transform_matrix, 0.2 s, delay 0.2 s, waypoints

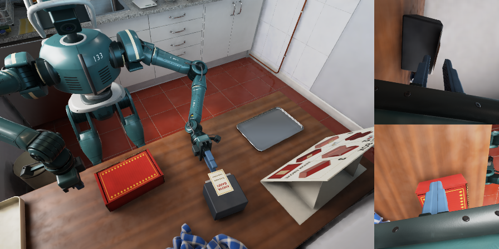R 535 -144 1000, 0 1 -100, -100 -6 0, 0. L 654 296 935, 99 -14 0, 0 0 100, 24. Base. Camera 963 12 1637, -58 32 -75, 47 88 1
right matrix: 0.059 -0.998 0.001 0.535 -0.998 -0.059 0.006 -0.144 -0.006 -0.001 -1.000 1.000; gripper: 0.000
left matrix: 0.145 -0.002 0.989 0.654 0.989 -0.003 -0.145 0.296 0.004 1.000 0.002 0.935; gripper: 0.024
base: 0.000 0.000 0.000

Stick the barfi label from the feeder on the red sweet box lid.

right matrix: 0.059 -0.998 0.001 0.534 -0.998 -0.059 0.007 -0.144 -0.006 -0.001 -1.000 1.001
left matrix: 0.144 0.004 0.990 0.664 0.990 -0.003 -0.144 0.293 0.003 1.000 -0.004 0.935; gripper: 0.023
